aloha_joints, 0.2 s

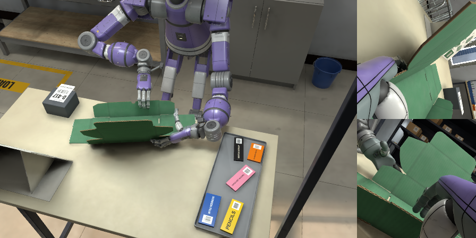R joints 81 47 -92 138 -13 -76 84, 444 -50 860, 44 12 -89, 85 25 46, 48, tips 15 15 125, 21 78 125, 4 78 125, -12 78 121. L joints 66 13 -6 56 90 -88 28, 562 62 883, -46 -88 6, -77 43 47, 96, tips 15 36 106, 21 -129 107, 4 -130 109, -12 -131 104. Torso joints 390. Base. Camera 1414 398 1916, -64 -20 -74, -28 96 -2
[1.148, 0.230, -0.098, 0.981, 1.575, -1.534, 0.484, 1.00, 0.015, 0.036, 0.106, 0.021, -0.129, 0.107, 0.004, -0.130, 0.109, -0.012, -0.131, 0.104, 1.417, 0.827, -1.602, 2.404, -0.228, -1.330, 1.461, 0.50, 0.015, 0.015, 0.125, 0.021, 0.078, 0.125, 0.004, 0.078, 0.125, -0.012, 0.078, 0.121, 0.390, 0.000, 0.000, 0.000]

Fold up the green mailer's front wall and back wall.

[1.147, 0.230, -0.098, 0.984, 1.575, -1.534, 0.485, 1.00, 0.015, 0.036, 0.106, 0.021, -0.129, 0.107, 0.004, -0.130, 0.109, -0.013, -0.131, 0.105, 1.406, 0.824, -1.604, 2.384, -0.244, -1.316, 1.467, 0.40, 0.016, 0.026, 0.123, 0.021, 0.072, 0.124, 0.004, 0.075, 0.124, -0.012, 0.077, 0.121, 0.390, 0.000, 0.000, 0.000]
